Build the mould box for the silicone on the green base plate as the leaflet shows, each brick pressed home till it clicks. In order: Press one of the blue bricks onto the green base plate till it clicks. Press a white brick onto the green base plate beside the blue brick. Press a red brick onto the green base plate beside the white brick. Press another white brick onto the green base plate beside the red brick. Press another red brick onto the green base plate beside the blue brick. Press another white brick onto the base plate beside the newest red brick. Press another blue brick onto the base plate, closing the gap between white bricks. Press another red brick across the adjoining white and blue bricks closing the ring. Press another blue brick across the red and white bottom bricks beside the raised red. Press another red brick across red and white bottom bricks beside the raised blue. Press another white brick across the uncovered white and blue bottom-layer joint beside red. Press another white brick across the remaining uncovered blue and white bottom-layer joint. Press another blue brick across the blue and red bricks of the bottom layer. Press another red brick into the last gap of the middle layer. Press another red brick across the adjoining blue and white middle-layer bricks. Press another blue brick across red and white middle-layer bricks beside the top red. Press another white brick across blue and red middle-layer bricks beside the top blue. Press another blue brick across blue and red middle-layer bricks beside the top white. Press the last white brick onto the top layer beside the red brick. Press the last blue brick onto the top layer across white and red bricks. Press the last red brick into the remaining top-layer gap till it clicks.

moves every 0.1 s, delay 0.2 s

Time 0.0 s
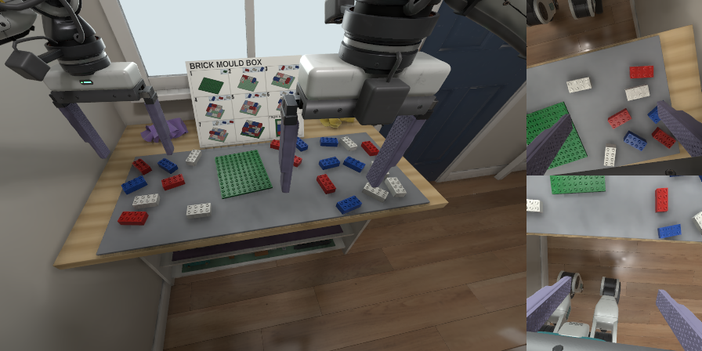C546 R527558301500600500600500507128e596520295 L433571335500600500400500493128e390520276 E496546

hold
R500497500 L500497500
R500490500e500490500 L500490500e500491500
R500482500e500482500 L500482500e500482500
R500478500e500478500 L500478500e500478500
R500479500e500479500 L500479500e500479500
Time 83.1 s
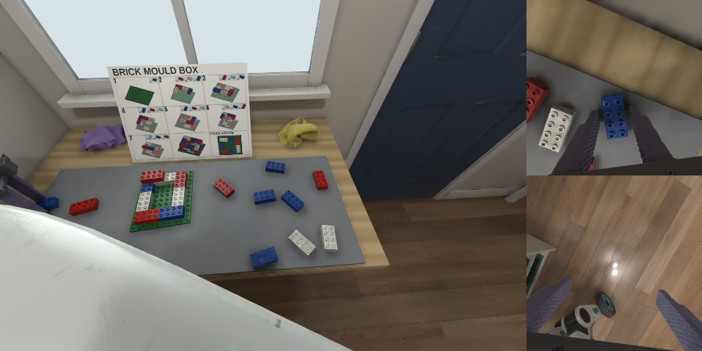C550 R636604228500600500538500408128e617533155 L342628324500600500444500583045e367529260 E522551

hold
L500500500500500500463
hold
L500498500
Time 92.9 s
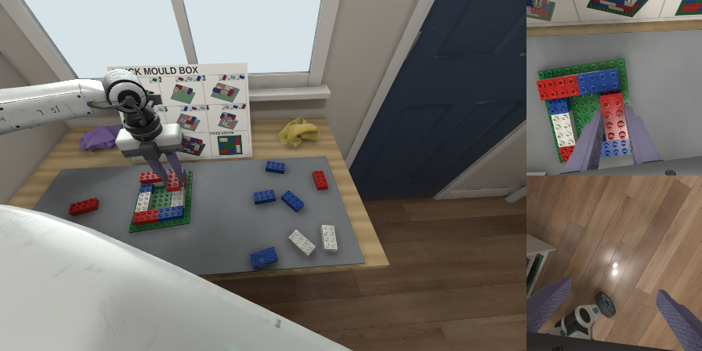C550 R636604228500600500538500408128e617533155 L438615337500600500599500517030e379538292 E522551

L500500501
L500502501
L501505500
L501508500
L500510500
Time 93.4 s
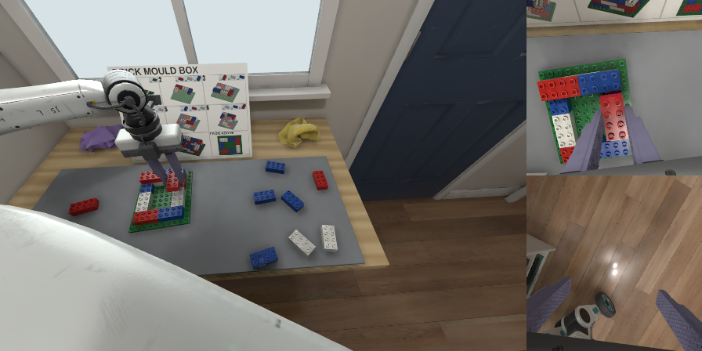C550 R636604228500600500538500408128e617533155 L438615337500600500599500517030e379538292 E522551

L500510502
L501509503
L501507502
L500505501
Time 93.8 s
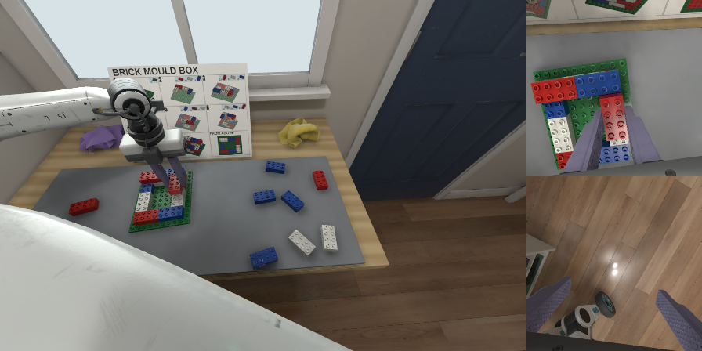C550 R636604228500600500538500408128e617533156 L438619338500600500599500517030e380539292 E522551

L497503500
L495502500
L497502500
L501503500500500500500
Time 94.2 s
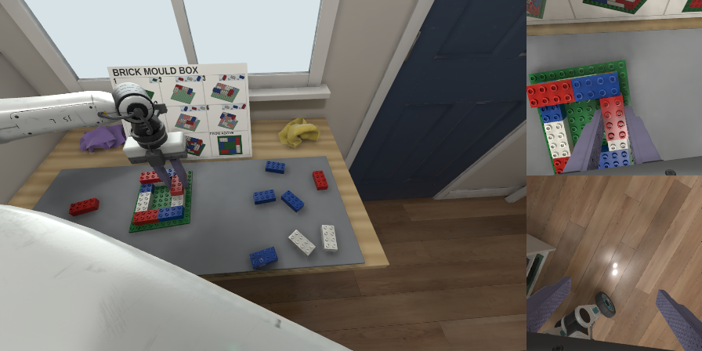C550 R636604228500600500538500408128e617533156 L438621338500600500599500517030e380540293 E522551

L502509500
L501515500
L501515500
hold
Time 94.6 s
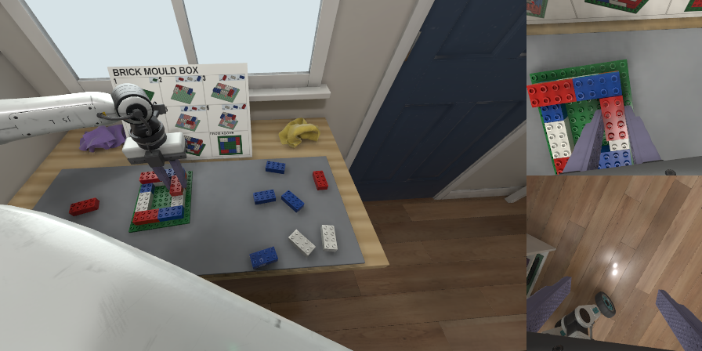C550 R636604229500600500538500408128e617533156 L437622338499600500599501517030e380540293 E522551

hold
L500507500
L500502500499500499515
L500501500
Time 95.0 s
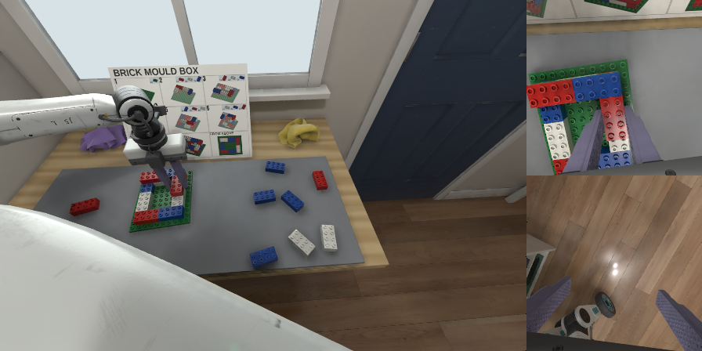C550 R636605229500600500538501408128e617533156 L437622339500600500599500517030e380540294 E522551

L500500500
hold
hold
L500500500500500500500
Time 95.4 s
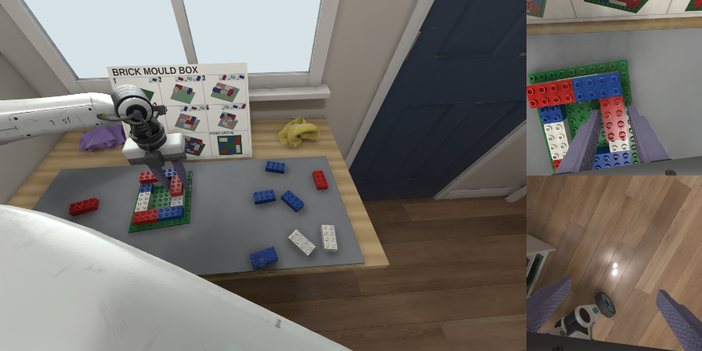C550 R636604228500600500538500408128e617533156 L437622338500600500599500517045e380540293 E522551

L500498500
L501489499
L503478498
L514473494500498500500
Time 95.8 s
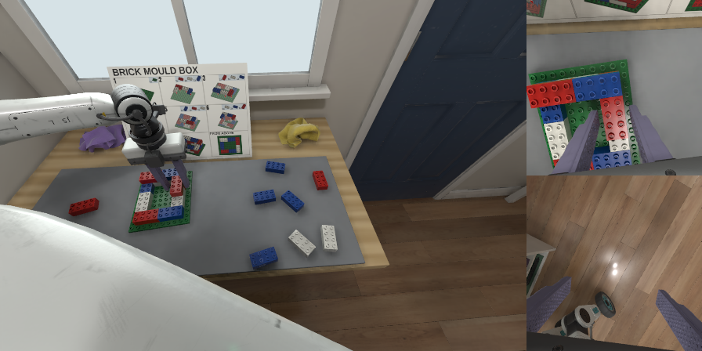C550 R636604228500600500538500408128e617533155 L437621338500600500599500517045e380540292 E522551

L528474488500495500500
L541483483500493500500e516501521
L548493478499492500500e523504527
L551499476499491500500e528507530
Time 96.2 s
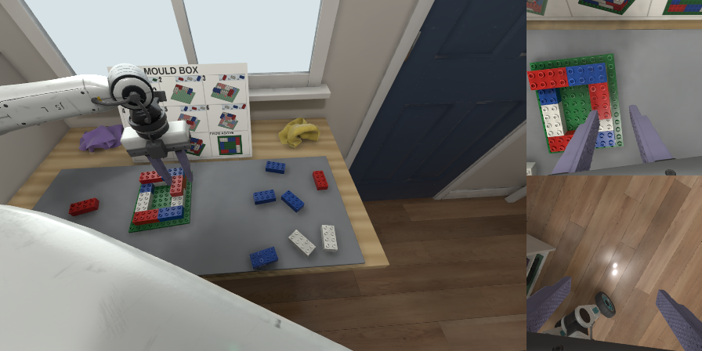C550 R636604228500600500538500408128e617533156 L446610334500600500598500522045e381539294 E522551

L551501476500490500500e531508530
L551500476500489500500
L551500475500488500500
L551501476500488499500
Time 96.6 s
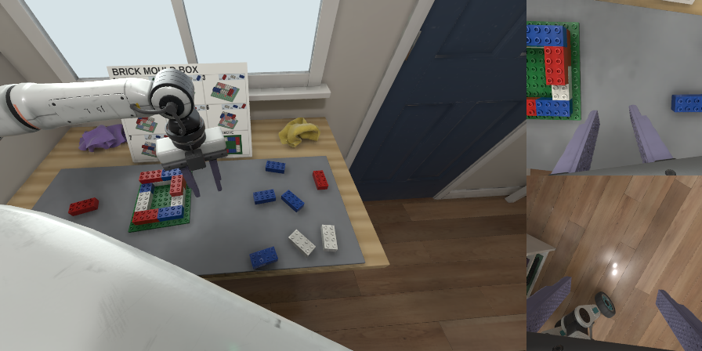C550 R636604228500600500538500408128e617533155 L468609324500600500593500535045e393541307 E522551

L551501477500488499500
L552500477499488499500
L552499476499489500500e556504518
L552499475500490500500
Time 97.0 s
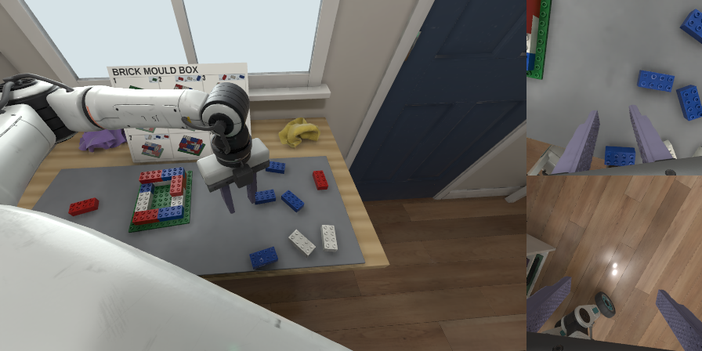C550 R636604228500600500538500408128e617533156 L491610313500600500586500552045e413546319 E522551

L551501475500490499500
L547502477500491499500
L542502480500493499500
L533502485500496499500
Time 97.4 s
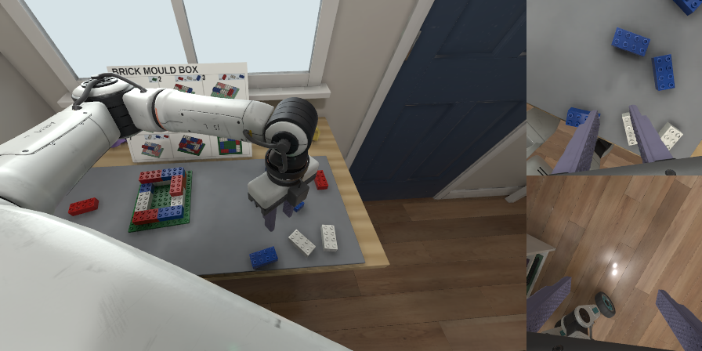C550 R636604228500600500538500408128e617533156 L513609302500600500576501564045e439548324 E522551

L523502490500497499500
L512501495
hold
hold
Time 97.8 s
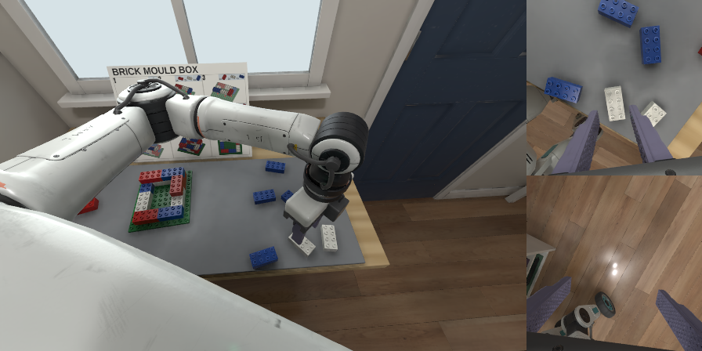C550 R636604228500600500538500408128e617533156 L526610296500600500572500569045e455549323 E522551

hold
L499512500
L498524500500501500500
L498529500
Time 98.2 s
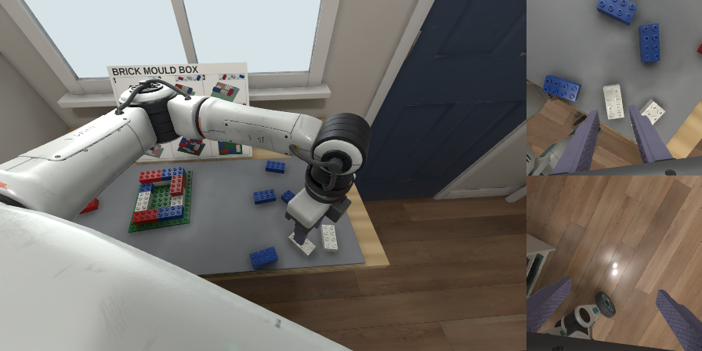C550 R636604228500600500538500408128e617533156 L526611296501600500572500569045e456549323 E522551

L500528500
L500524500
L500519499
L501512499
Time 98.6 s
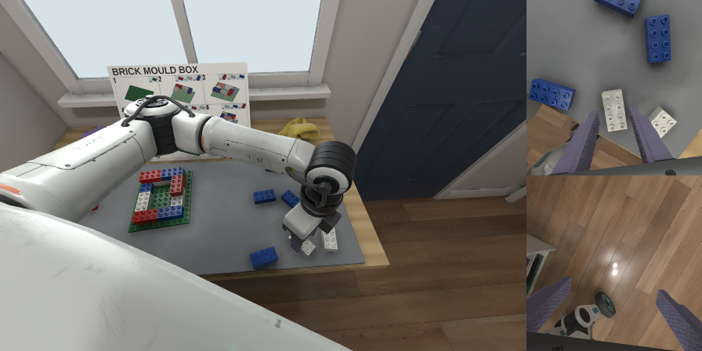C550 R636604228500600500538500408128e617533155 L525623296500600500573500569045e455555322 E522551

L501507499500500500460
L500503500500500500460
L500501500500500500460
L500500500500500500460
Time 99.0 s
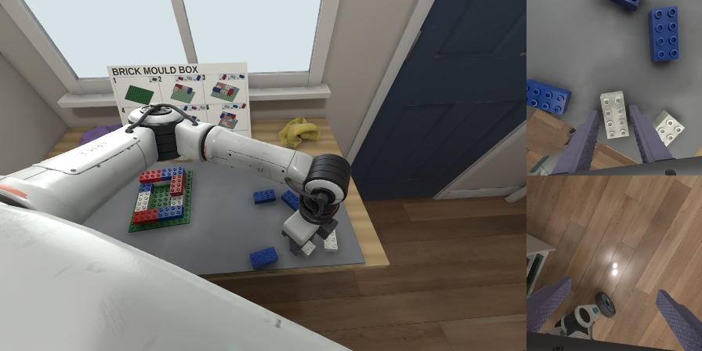C550 R636604228500600500538500408128e617533155 L526628296500600500573500569045e455558321 E522551

L500500500500500500490
L500500500500500500490
L500498500500500500490
L500488500
L499476501
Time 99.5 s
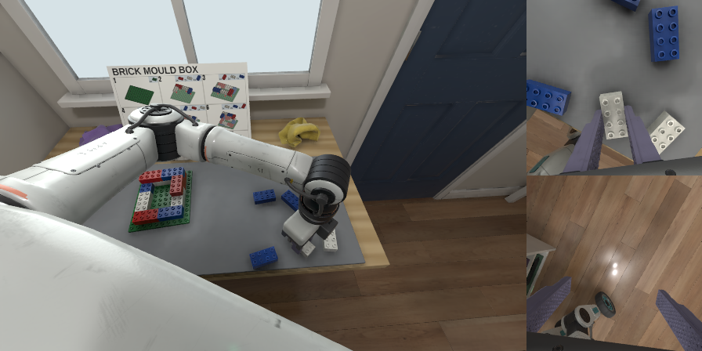C550 R636604228500600500538500408128e617533155 L526628296500600500573500569030e455558321 E522551

L491466503500502500500
L480461507500505500500
L463470512500508500500
L448483515500510501500e447486503
